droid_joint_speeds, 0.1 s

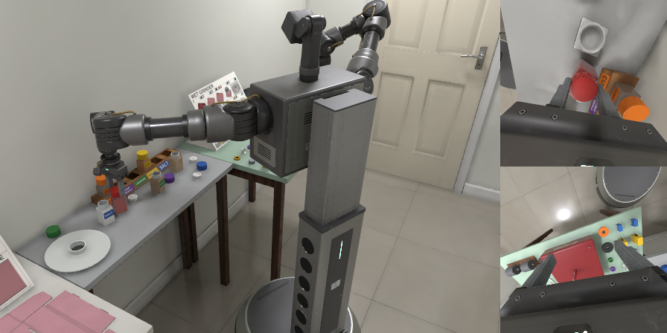R joints -36 130 32 137 -59 14 145, 371 -369 262, 0 0 -100, -31 95 0, 110. L joints 87 65 -103 84 -74 0 42, 479 549 96, 0 0 -100, 92 40 0, 45. Torso joints 756. Base. Camera -905 927 996, 70 -51 -51, -59 -81 0

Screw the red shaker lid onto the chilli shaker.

[-0.01, 0.00, 0.00, 0.00, 0.00, 0.00, 0.00, 0.00, -0.17, 0.01, 0.28, -0.02, -0.13, -0.10, 1.92, 0.70, 0.001, 0.000, 0.000, 0.00]
